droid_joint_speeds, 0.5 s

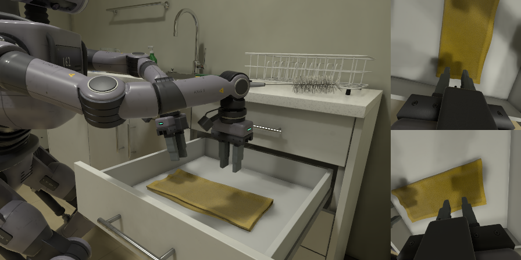R joints 73 24 -57 50 64 -94 -22, 609 -262 738, 7 6 -100, 68 -74 0, 28. L joints 88 -11 -103 62 85 -65 35, 481 -131 714, 21 -19 -96, -66 -75 0, 28. Torso joints 202. Camera 432 -877 998, 13 96 -26, 99 -12 5

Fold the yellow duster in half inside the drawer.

[0.02, 0.00, 0.00, 0.01, 0.01, -0.03, 0.00, 0.70, 0.07, -0.01, -0.05, 0.01, 0.09, 0.02, 0.00, 0.70, -0.014]
